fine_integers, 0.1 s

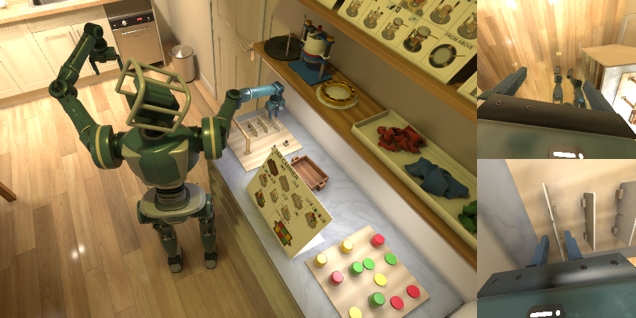R 477 -596 74, 0 0 -100, -35 94 0, 31. L 530 262 418, 0 0 -100, 0 -100 0, 110. Base. Camera -757 -210 1274, 61 -9 -79, -13 -99 1
47679,-59579,7388,-5542,30910,2,3059,52982,26191,41761,31414,3,-2,11000,0,0,0

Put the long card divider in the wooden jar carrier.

47673,-59579,5388,-5487,30870,-4,3059,52987,26192,41760,31416,3,-3,11000,-2,9,-1
